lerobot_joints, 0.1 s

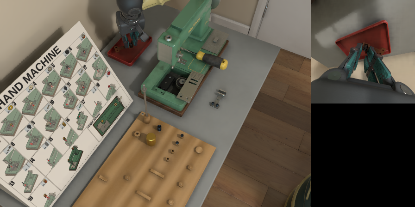R joints 105 6 41 44 116 68 -96, 1061 -149 56, 20 -27 -94, 80 60 0, 17. Torso joints 528. Base. Camera 727 605 840, 17 -54 -82, -96 -29 -1
{"j1.pos": 104.6, "j2.pos": 5.8, "j3.pos": 41.1, "j4.pos": 44.1, "j5.pos": 115.5, "j6.pos": 68.5, "j7.pos": -96.0, "grip.pos": 15, "t1.pos": 527.6, "forward.pos": 0.0, "left.pos": 0.0, "turn_left.pos": 0.0}

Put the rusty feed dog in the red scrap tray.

{"j1.pos": 104.1, "j2.pos": 5.7, "j3.pos": 41.1, "j4.pos": 43.7, "j5.pos": 115.4, "j6.pos": 68.2, "j7.pos": -96.1, "grip.pos": 10, "t1.pos": 527.6, "forward.pos": 0.0, "left.pos": 0.0, "turn_left.pos": 0.0}
